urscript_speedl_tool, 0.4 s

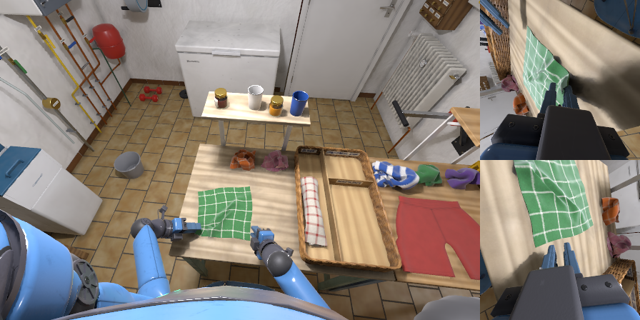R 60 851 258, -27 71 65, 11 -65 75, 18. L -186 887 285, 70 67 23, -66 74 -14, 18. Base. Head 6 54. Camera 918, 0 81 58, 100 0 0

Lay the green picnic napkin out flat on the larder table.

speedl(in_tool([-0.008, 0.046, 0.007, 0.25, -0.15, 0.06]), a=5) # right
rq_move(207) # right
speedl(in_tool([-0.005, 0.001, -0.034, 0.00, 0.00, 0.00]), a=5) # left
rq_move(207) # left
set_base([0.000, 0.000, 0.000])
set_head([0.00, 0.00])
